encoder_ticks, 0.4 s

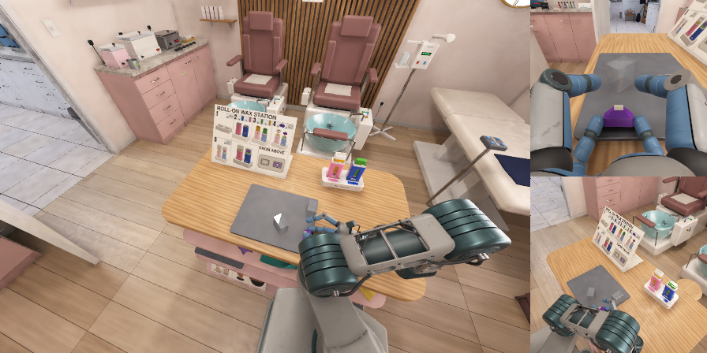R joints -36 101 54 125 -59 63 17, 364 127 916, 0 97 -24, 71 -17 -69, 70, tips 0 -44 157, 43 0 157, 0 45 157, -45 0 158. Torso joints 595. Base. Camera 15 188 1566, 64 21 -74, 31 -95 0
1644,3202,2667,3473,1378,2762,2243,70,0,-44,157,43,0,157,0,45,157,-45,0,158,595,0,0,2048

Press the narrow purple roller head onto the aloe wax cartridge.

1642,3205,2604,3506,1367,2769,2264,82,0,-50,158,50,0,158,0,51,157,-51,0,158,595,0,0,2048
